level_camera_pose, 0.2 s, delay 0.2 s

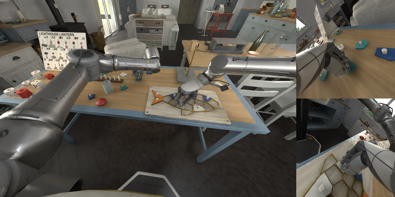R 191 415 368, -9 100 -1, -98 -9 -18, 1, tips 17 41 134, 26 56 135, 6 60 135, -11 47 60. L -74 429 651, -6 100 4, 87 7 -49, 3, tips 17 -39 134, 26 -59 135, 7 -58 135, -11 -44 69. Base. Head 7 45. Camera 441, 0 71 70, 100 0 0
R548604342491600499402491482001t500500500i500500500m500500500r500500500 L481607413494600504587507451003t500500500i500500500m500500500r500500500 B500500500 E500500

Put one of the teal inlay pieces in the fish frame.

R548604342491600499402491482003t500499500i500501500m500501500r500499500 L483601412494600503583506444000t501485495i498507497m499507497r500499495
